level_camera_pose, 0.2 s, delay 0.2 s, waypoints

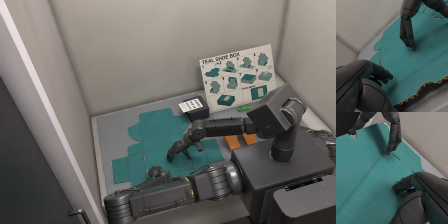R -48 1177 964, -2 100 0, -99 -2 -11, 81, tips 13 -11 103, 17 89 104, 3 90 105, -11 90 102, -23 88 86. L -141 1170 845, -6 99 15, 36 16 -92, 79, tips 12 7 104, 18 -85 105, 4 -86 106, -10 -85 102, -24 -85 88. Base. Camera 1203, -6 67 74, 100 9 0
R488794491498600500401498489081t500500500i500500500m500500500r500500500l500500500 L465792461494599515536516408079t500500500i500500500m500500500r500500500l500500500 B500500500

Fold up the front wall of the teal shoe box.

R488795491498600500401498490081t500501500m500499501r500499500 L465789464491592538523539411070t500498500i500508500m500506500r500510500l501508504
